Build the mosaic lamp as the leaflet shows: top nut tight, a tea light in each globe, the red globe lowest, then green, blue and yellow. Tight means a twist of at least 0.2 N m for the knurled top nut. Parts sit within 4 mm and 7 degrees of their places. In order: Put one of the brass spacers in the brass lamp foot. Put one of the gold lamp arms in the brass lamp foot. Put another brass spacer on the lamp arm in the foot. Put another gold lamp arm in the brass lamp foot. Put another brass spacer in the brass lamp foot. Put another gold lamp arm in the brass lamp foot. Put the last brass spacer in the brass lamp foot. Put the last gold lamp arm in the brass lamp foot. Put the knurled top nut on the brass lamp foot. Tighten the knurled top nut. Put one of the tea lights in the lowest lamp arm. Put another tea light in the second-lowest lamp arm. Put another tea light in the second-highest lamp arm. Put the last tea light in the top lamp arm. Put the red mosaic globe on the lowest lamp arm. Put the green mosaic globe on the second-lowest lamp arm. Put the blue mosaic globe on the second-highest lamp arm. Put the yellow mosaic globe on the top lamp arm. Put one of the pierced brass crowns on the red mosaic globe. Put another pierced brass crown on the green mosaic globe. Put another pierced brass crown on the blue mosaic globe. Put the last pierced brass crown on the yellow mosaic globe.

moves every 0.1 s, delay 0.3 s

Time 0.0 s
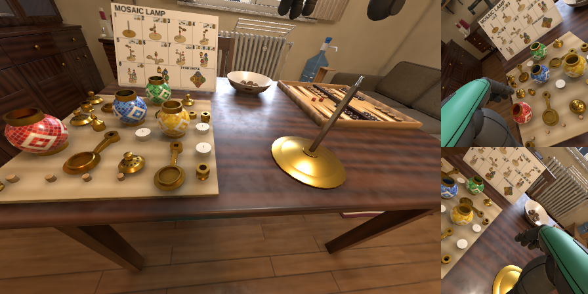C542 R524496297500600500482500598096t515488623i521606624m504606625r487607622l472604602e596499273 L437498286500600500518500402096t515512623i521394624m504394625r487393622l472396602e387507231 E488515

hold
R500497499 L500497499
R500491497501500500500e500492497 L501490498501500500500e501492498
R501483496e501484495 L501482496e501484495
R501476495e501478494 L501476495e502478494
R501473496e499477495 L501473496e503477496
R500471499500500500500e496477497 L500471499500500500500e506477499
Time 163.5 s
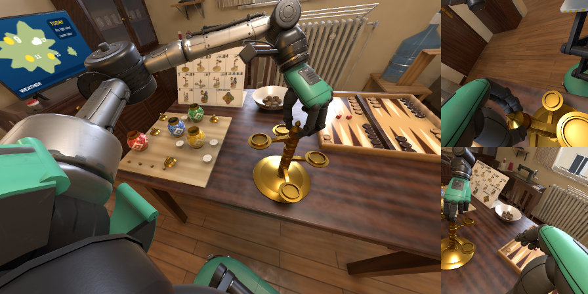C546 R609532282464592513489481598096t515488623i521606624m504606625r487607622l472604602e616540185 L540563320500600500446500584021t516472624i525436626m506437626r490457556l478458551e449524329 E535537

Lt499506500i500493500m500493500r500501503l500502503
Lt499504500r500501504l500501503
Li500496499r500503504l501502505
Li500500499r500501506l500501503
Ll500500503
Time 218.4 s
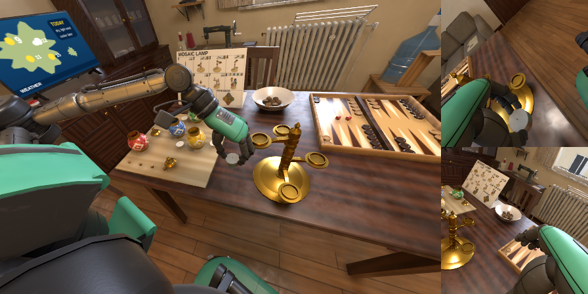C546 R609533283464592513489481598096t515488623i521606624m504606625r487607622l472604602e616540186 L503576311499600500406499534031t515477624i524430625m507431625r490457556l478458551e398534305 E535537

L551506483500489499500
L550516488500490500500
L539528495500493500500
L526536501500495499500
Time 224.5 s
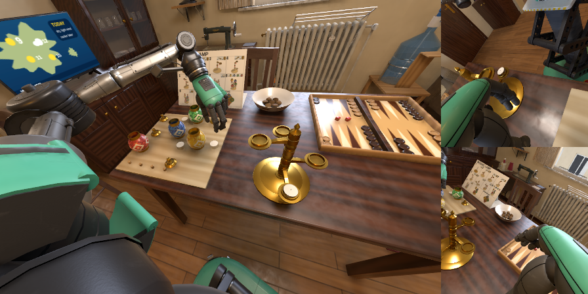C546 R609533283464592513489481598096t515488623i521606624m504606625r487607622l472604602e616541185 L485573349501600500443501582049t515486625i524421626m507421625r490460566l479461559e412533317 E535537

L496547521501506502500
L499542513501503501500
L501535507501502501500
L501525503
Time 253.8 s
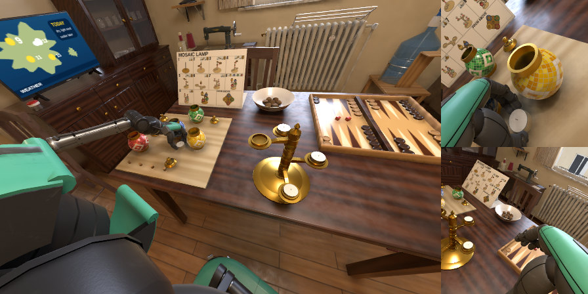C546 R609533283464592513489481598096t515488623i521606624m504606625r487607622l472604602e616540185 L443611368500600500451500413034t515478625i524430625m506429625r490460566l478461559e384541280 E535537

Lt501489498i499504499m500503499r500500497l501499498
Li499505499m500504499
L500499500t501489498i499506499m500506498r500500497l501499497
L500497500r500500497
L500493500r500500497l500500498
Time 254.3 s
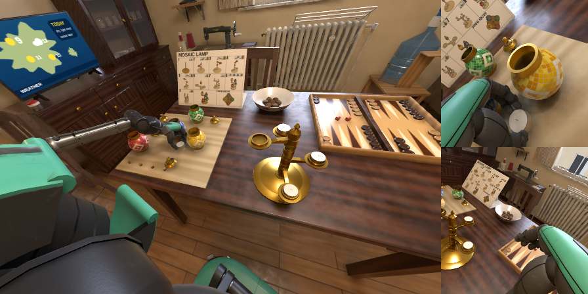C546 R609533283464592513489481598096t515488623i521606624m504606625r487607622l472604602e616540185 L443611368500600500451500413031t515477625i524431625m506431625r490460565l479461559e384541280 E535537

L500490500r500500497l500500498
L500487500e499503497
L500485500r500499497l500499498e499504496
L500486500
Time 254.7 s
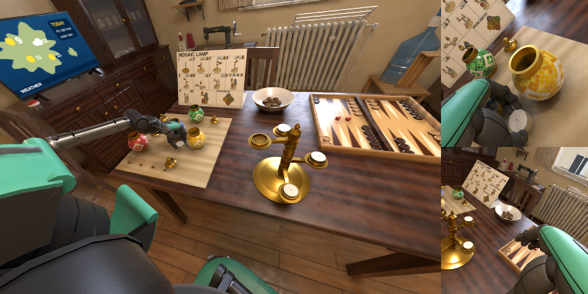C546 R609533283464592513489481598096t515488623i521606624m504606625r487607622l472604602e616540185 L443610368500600500451500413031t515477625i524431625m506431625r490460561l479460555e384540280 E535537

L500488499
L500492500r500499499l500499498
hold
hold
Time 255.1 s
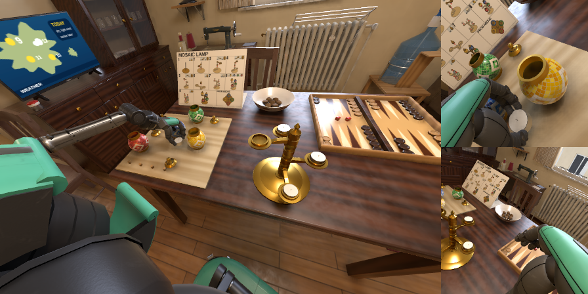C546 R609533283464592513489481598096t515488623i521606624m504606625r487607622l472604602e616540185 L443605368500600500451500413031t515477625i524432625m506431625r490460558l479459553e384542278 E535537

Lr499499499
L500498499
L500491499
L502482499500501500500
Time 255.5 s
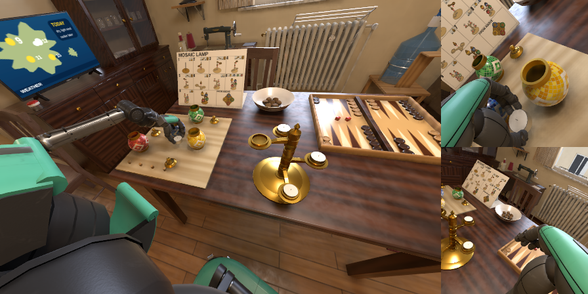C546 R609533283464592513489481598096t515488623i521606624m504606625r487607622l472604602e616540185 L443603368500600500451500413031t515477625i524432625m506431625r490459557l478458551e383541278 E535537

L508471496500503500500
L517464491499505500500
L526463485499508500500e501502504
L533465481500510500500e502503508
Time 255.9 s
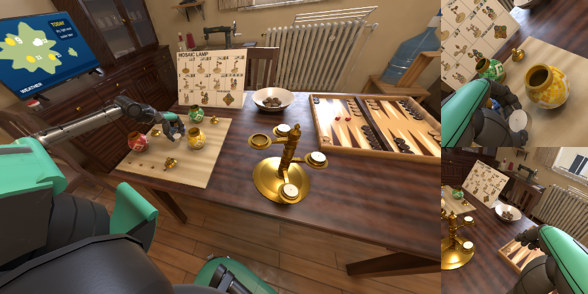C546 R609533283464592513489481598096t515488623i521606624m504606625r487607622l472604602e616540185 L443598367500600500450500413031t515477625i524432625m506431625r490458556l478458551e383541277 E535537

L536468479500511500500
L538472478500512500500
L540474477499513500500
L541476476499513500500
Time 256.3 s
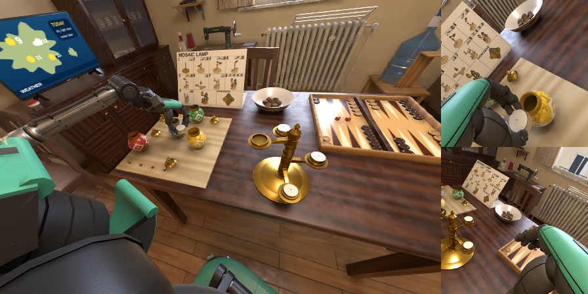C546 R609533283464592513489481598096t515488623i521606624m504606625r487607622l472604602e616540185 L455582361500600500440500420030t515477625i524432625m506431625r490458556l478458551e384542279 E535537

L541478475500513500500
L541479475500513500500
L542480475499513500500
L543482476499513500500
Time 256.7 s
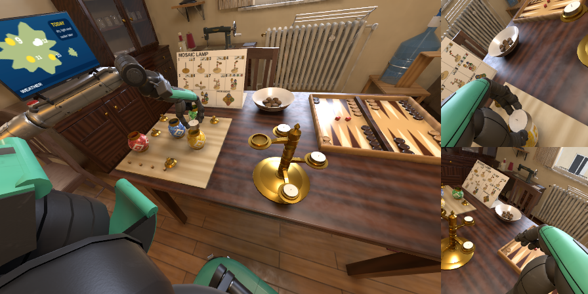C546 R609533283464592513489481598096t515488623i521606624m504606625r487607622l472604602e616540185 L472572351500600500426500432030t515477625i524432625m506431625r490458556l478458551e386539285 E535537

L544483475500513499500
L544483474500514499500
L543485474500514499500
L543487474500514500500
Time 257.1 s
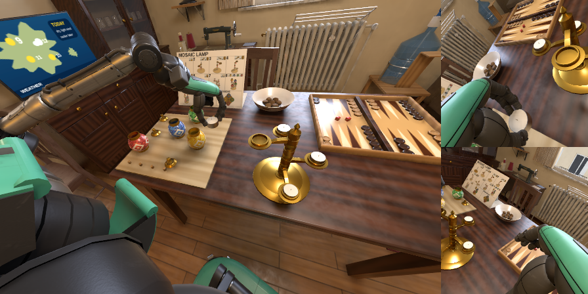C546 R609533283464592513489481598096t515488623i521606624m504606625r487607622l472604602e616540185 L490563340499600500415499448030t515477625i524432625m506431625r490458556l478458551e392535296 E535537

Re500501500 L543490474500513500500e530483527
L540494476499512499500
L530502483500509499500
L518511488500506499500
